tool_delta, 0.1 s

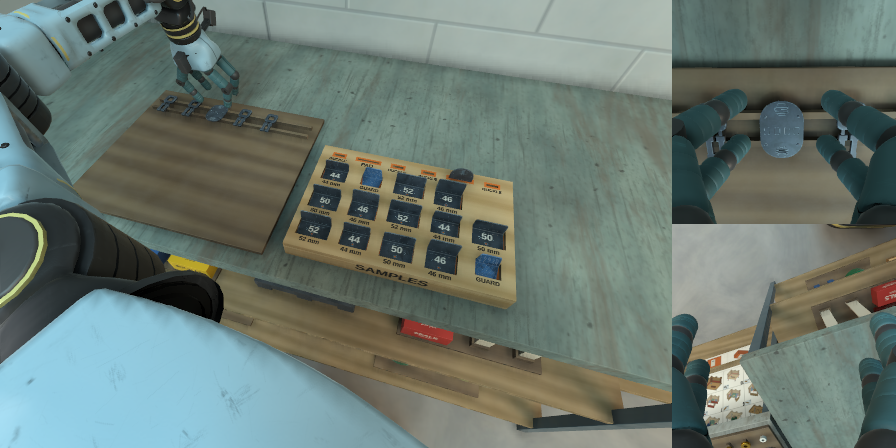R 465 279 -63, 0 100 0, -81 0 59, 112, tips 19 -66 131, 19 66 131, -19 66 131, -19 -66 131. L -256 410 614, 6 98 18, 96 -1 -29, 49, tips 18 33 131, 19 -32 131, -19 -33 131, -19 33 131. Base. Head 36 56. Camera 466, 0 83 56, 100 0 0

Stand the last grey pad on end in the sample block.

R500500500t500500500i500500500r500500500 L499498507501500500501t500500500i500500500m500500500r500500500 B500500500
